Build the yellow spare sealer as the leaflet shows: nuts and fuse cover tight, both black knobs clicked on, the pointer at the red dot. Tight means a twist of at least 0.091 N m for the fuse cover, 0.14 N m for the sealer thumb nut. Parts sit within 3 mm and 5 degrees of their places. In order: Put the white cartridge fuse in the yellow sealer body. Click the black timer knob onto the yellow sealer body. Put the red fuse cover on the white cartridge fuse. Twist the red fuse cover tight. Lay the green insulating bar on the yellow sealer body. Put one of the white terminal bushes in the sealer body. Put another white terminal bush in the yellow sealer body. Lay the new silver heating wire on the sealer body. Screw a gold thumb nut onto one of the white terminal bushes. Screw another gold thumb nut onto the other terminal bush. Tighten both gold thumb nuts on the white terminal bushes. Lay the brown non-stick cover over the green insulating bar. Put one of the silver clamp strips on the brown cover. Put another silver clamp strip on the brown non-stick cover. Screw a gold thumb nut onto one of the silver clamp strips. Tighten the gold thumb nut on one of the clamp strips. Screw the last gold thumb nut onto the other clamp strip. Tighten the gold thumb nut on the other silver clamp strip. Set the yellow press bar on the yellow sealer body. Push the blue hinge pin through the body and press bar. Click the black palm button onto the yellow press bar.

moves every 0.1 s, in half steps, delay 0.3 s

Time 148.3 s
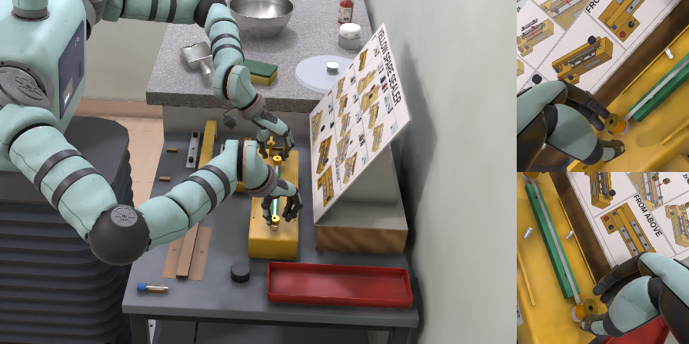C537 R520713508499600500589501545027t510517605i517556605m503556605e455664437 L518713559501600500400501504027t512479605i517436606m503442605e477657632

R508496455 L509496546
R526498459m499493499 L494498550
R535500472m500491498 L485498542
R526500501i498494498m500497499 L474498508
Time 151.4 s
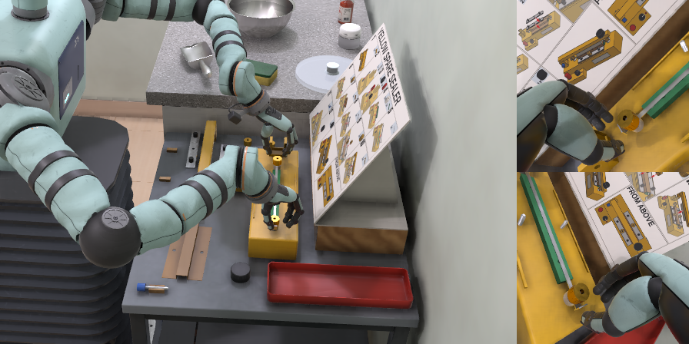C537 R520712502499600500589500545023t513522604i518557605m503557605e452662434 L521713564500600500400500505023t512479605i518443605m503443605e476656637

R468496536 L504498453i500507499
R461496508t502505499 L519496474
R473496478t500502500 L526494506m501504499
R497496459 L519496535
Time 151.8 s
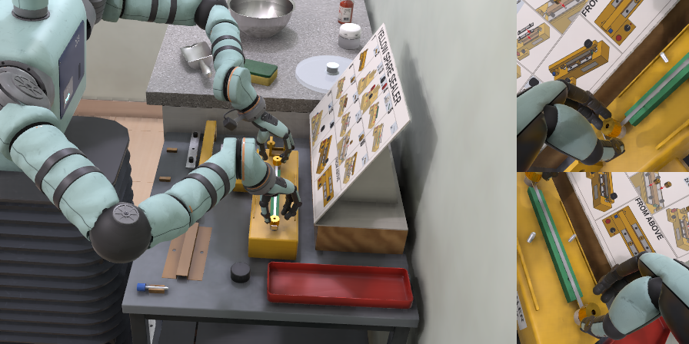C537 R519712509500600500589500545027t511518605i518557605m503557605e456663438 L519713557500600501400500504027t512479605i518440606m502438607e478657630

R521496455 L505498551
R533500463m499492499 L490498549
R531504486 L479500526
R521504517m500499500 L473500492i500499500
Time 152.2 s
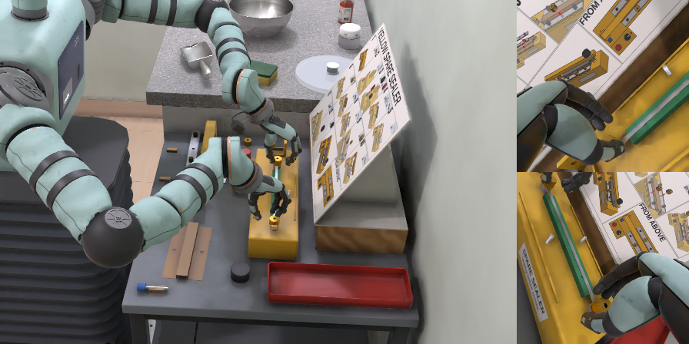C537 R515712507501600500589499545026t513522604i518557605m504564606e453662434 L523712557499600500400499505023t514479605i518444605m504443605e478657629

R502498538 L476498467500500500500
R480496548500500500500 L486496449
R465494537t504503500 L502496454i501506500
R461494508t506506499 L519496474e510496469
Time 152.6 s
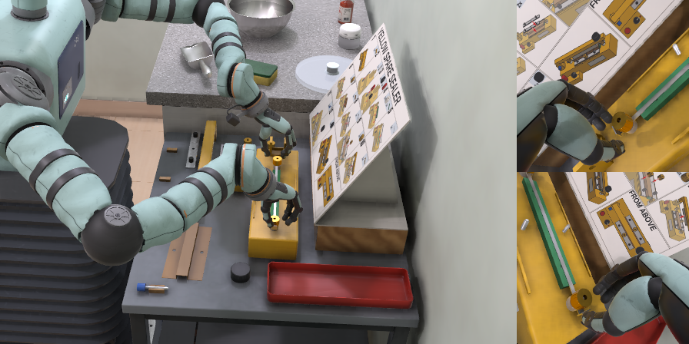C537 R521712504500600500589500545022t512522605i518557605m503556605e454662435 L520713562500600500400500504023t512479605i517443605m504443605e476657635

R473496478t502502500 L526496506i500501500m500504499
R497498459 L519496535m500501500
R521500455 L503498550
R535502463m499493499 L489498548m500499500
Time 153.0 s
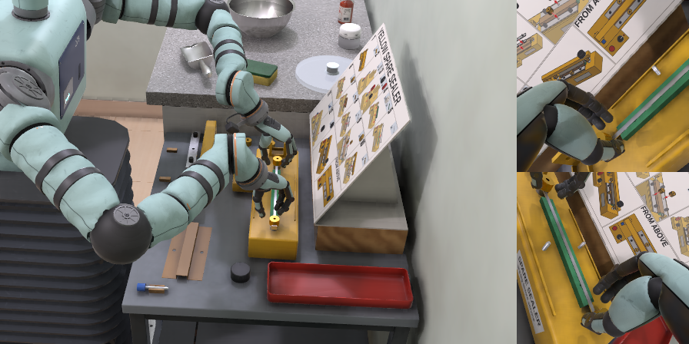C537 R515712510500600500589500545023t512522605i518557605m503557605e455663437 L521713554500600500400500504023t512478604i518443606m504443605e479657627

R533504487m500496499 L479500526
R520502518i500499500m500499500 L473500492
R499496539i500499500 L476498467
R479496545m500501500 L486496449
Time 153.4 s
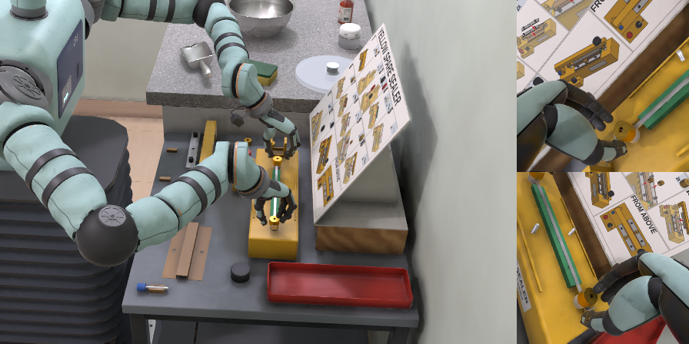C537 R518711503500600500589499545023t513522605i518557605m503557605e452661433 L522712562500600500400500505023t513479605i518443605m504444605e476656634

R465496537 L502496453i501506499
R460498510t505505499i500501500 L522496473m500505499
R472496480t501502499 L528496507i500501500m500505499
R497496459 L517498534m500501500
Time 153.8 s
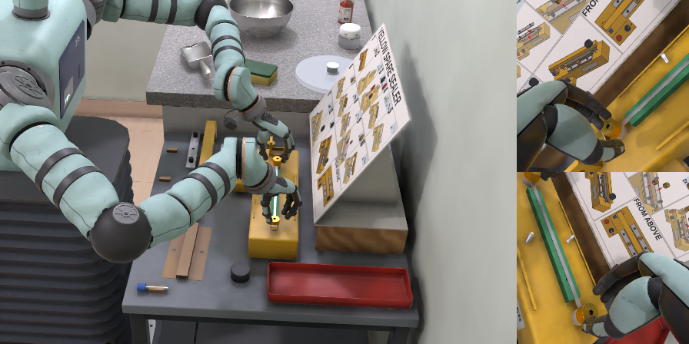C537 R519712509500600500589500545026t509517605i518556605m503556605e456663437 L519713557500600500400500504027t512479605i518440606m503438606e478657631

R521498455 L501498549
R533502463t500499500m499493499 L489496548
R532504489i499497500 L481498526e493492525
R520502518m500499500 L473498492
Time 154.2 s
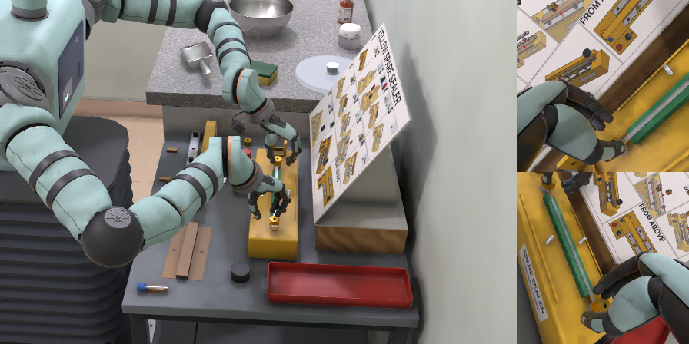C537 R515711507501600500589499546025t513522604i518557605m504563606e452662434 L523712557499600500400500505023t515479605i518443605m503444605e478658629

R502496538 L476498467
R480496548 L486496449
R463496536t503503500 L503496455i500506499
R459498507t503504500 L521496474i500504499
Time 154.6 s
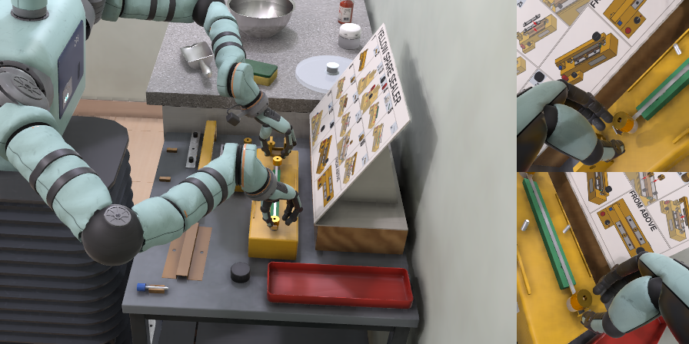C537 R521712504500600500589500545022t513522604i517557605m503556605e454662435 L520713562500600500400500504023t512479605i518442606m504443605e476656635

R473498478 L527496504i500501500m500505499
R499498460 L517498534m500501499
R523500456 L501498549
R535502463m499493499 L489500548
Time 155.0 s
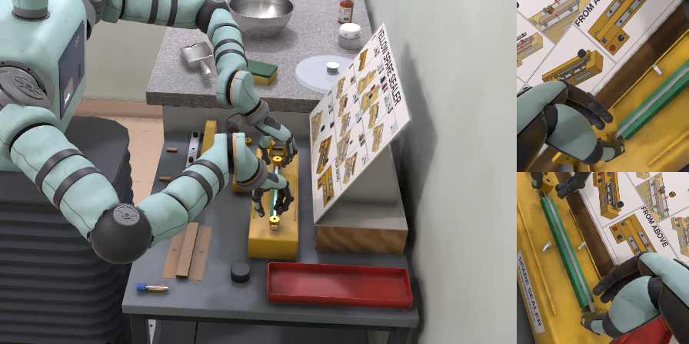C537 R515712511500600500589500545023t513521604i517556605m503557605e455663437 L521713554500600500400500504023t512478604i518444605m503442606e479657627

R533504487m500496499 L480500524
R519502516m500499500 L474498490
R500496538 L479498466
R480494548m500501500 L486496449
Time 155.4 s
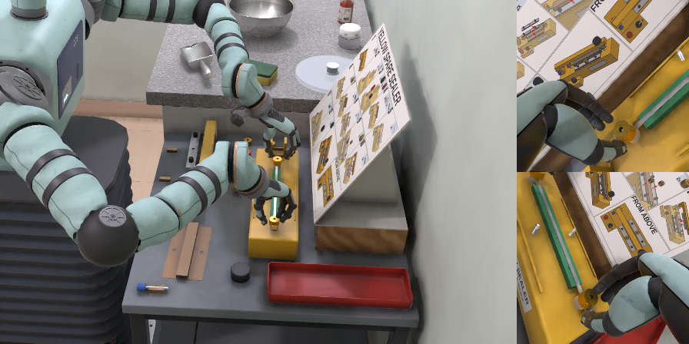C537 R518711503500600500589499545022t513522604i518556605m503557605e452661434 L522712562500600500400500505023t513479605i518444606m503443605e476657634

R465496537 L502496454
R461500508t504503500 L521496474i500503499
R474498479t501501500 L526496506i500501500m500504500
R497496459 L517496534m500501500e494490526
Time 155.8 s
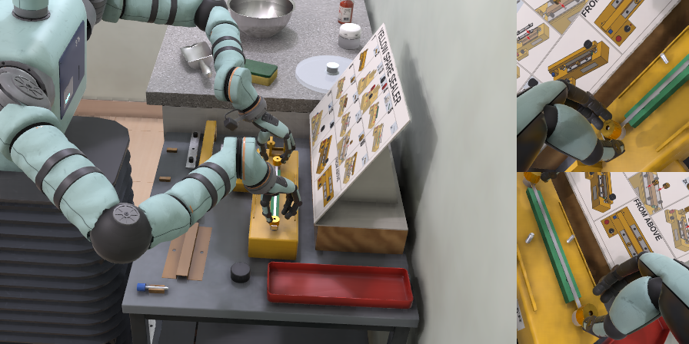C537 R519712509500600500589500545025t510519604i517556605m503556605e456663438 L519713557500600500400500504026t512479605i518441606m503439606e478658630

R520498457 L503496550i500499500
R534500465m499493499 L489496548
R533502478 L486500533
R518502491m500499500 L493500514
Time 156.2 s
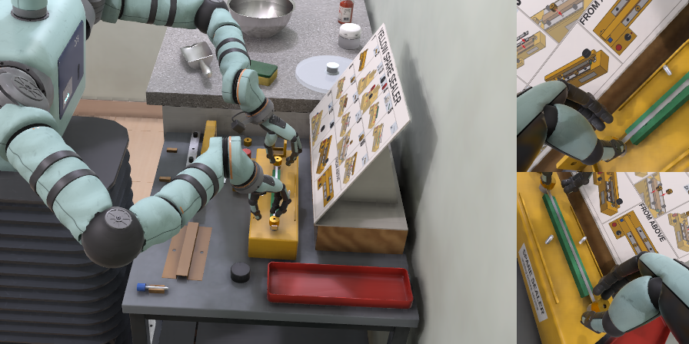C537 R515712507501600500589499545025t513522604i517556605m504563606e453662434 L523712557500600500400500505023t515479605i518444606m503443605e478657629

R504498497
hold
hold
hold
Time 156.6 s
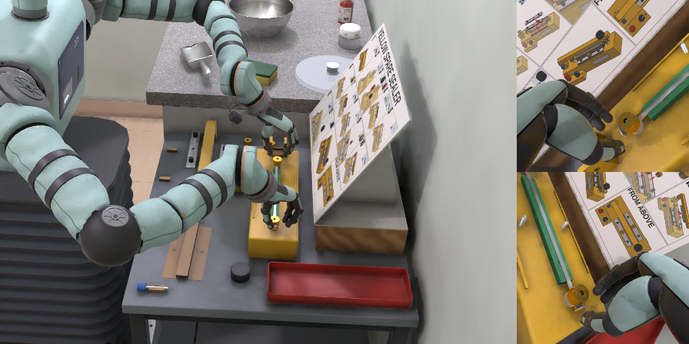C537 R520712502500600500589500545022t513522604i517556605m503556605e453661434 L522712564500600500400500505023t513479605i518443605m503443605e476656636

R500498520 L483498485
R500498538 L472498469
R488498545 L480498458
R471496544 L493498448i501505499
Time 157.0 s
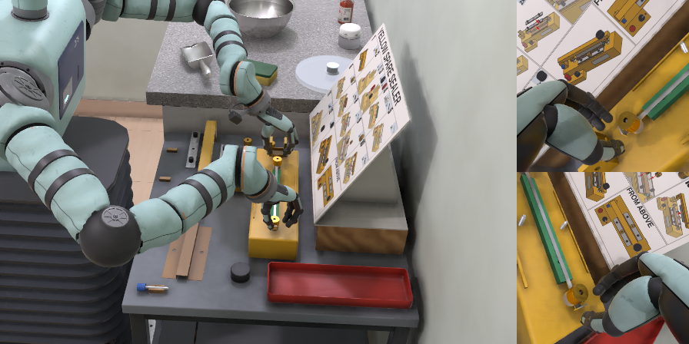C537 R520712502500600500589500545022t513522604i517556605m503557605e453661434 L521712564500600500400500505023t512478604i518443605m503443605e476656636

R461498521e502500501 L512500461i501507499
R464498492 L526502488i500503500m501505500
R487496467 L525496523i500501500
R510496456 L511494547i500499500m500501500
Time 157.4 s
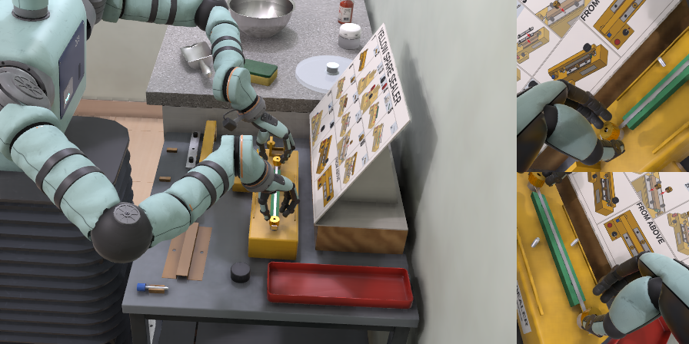C537 R518712510500600500589500545024t511520605i517556605m503557605e456663438 L519712556500600500400500504025t512478604i518441605m503439606e478657629

R527500457 L494496550i500499500
R535504472m499494498 L481500540m500499500
R527502499m500498499 L474500508
R511500529 L474498476
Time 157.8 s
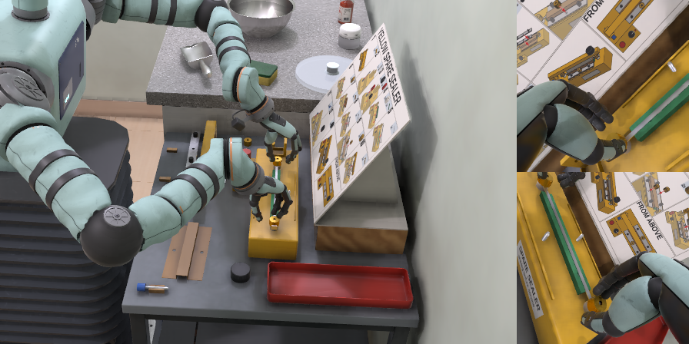C537 R515711506501600500589499546026t513522604i518558606m504562606e452661433 L523712559500600500400500505023t515480605i518444605m503444605e478657631

R489496546 L481498456e513500462
R472496544 L492498447
R463498522 L511500463i500505499
R464498492 L526504488i500502500m501504499
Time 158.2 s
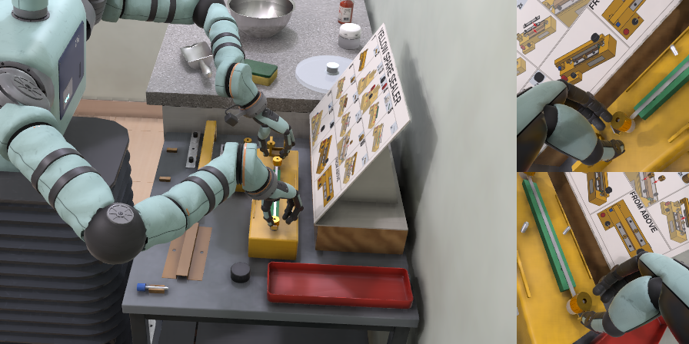C537 R521712505500600500589500545023t512521604i517556605m503556605e455661436 L519712561500600500400500504024t512478604i518440606m503443605e477657634

R487496467 L526498521
R510498456 L512496545m500501500
R529500458m499495499 L495498548
R535502472m499493499 L482500538
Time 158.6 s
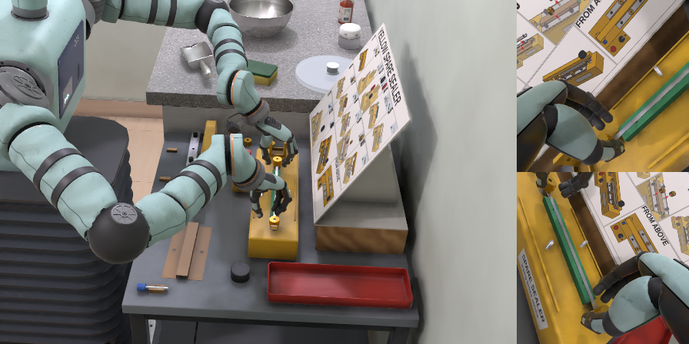C537 R514712510500600500589500545022t513522604i517556605m504557605e454662436 L521712554500600500400500505023t512478604i518443605m503442605e479658627

R531502495 L476498504
R512502526m500499500 L473498474
R489498541m500501500 L481498456
R472494544 L493500448
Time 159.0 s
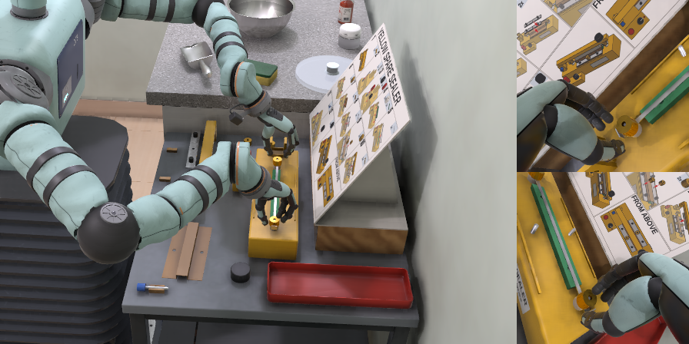C537 R519712503500600500589500546022t513522604i518556605m504557605e453660434 L521712564500600500400500505022t513479605i518444605m504443605e476657635

R462494524 L511502463
R463496494 L526504488
R485498466 L524498520
R509498453 L510496545
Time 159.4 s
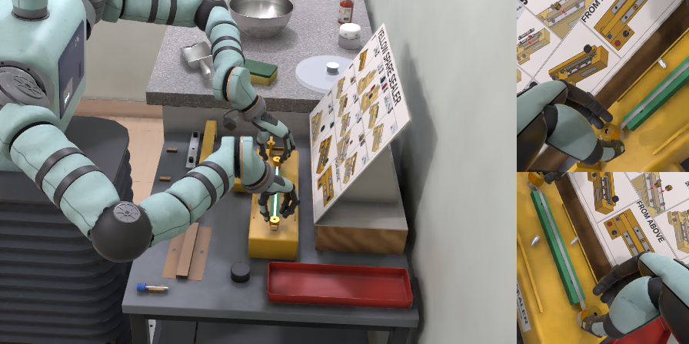C537 R518712510500600500589500545024t511520605i517556605m503557605e456662438 L519712556501600500400501504024t512478604i518443606m503440606e478658629

R529500456m499495499 L492496549e486490544
R538502467m499492499 L483500541e488492541
R532502473m500493499 L489500519
Rm500499500
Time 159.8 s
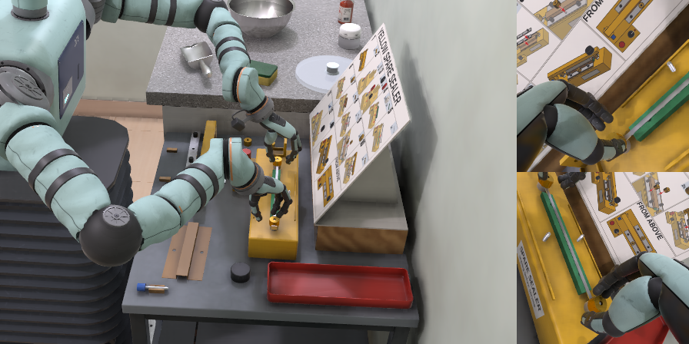C537 R515711506500600501589499546026t513522604i518558606m504563606e452661433 L523712559500600500400500505023t515479605i518443605m503443605e478658631

R499496497
hold
Rm500501500
hold
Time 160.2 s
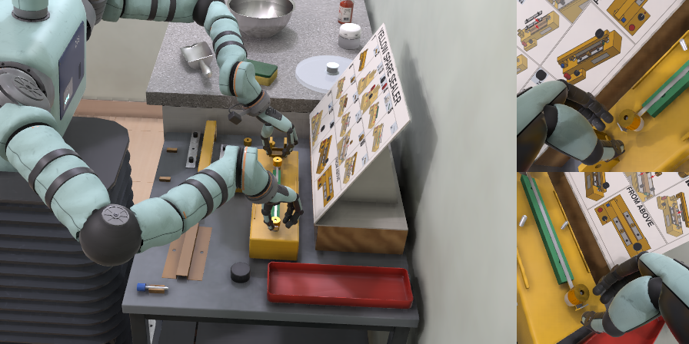C537 R521712501500600500589500545021t513522604i517557606m503555605e453660433 L521713564500600500400500505022t512478604i518443605m503443605e476657636

R497498505498494499500 L499498488500498500500
R493498514498484499500 L499498469498496499500
R488498521500476500500 L498502466498494499500
R487498523500474500500 L498510481
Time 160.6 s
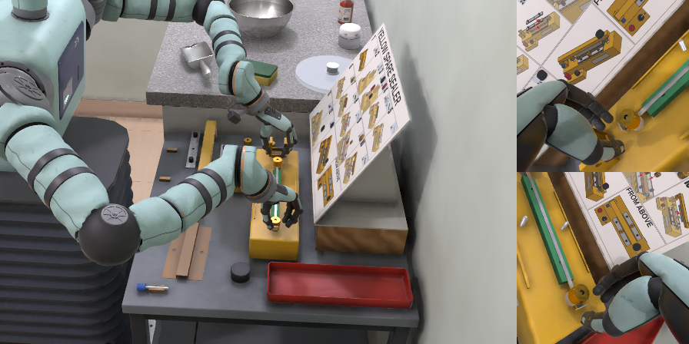C537 R520712501500600500589500545022t513522604i517557606m503557605e453660433 L521712564500600500400500505022t512478604i518443605m503443605e476656636

R489502519500480500500 L497510496
R495510511 L496504503
R498512504
R497506501
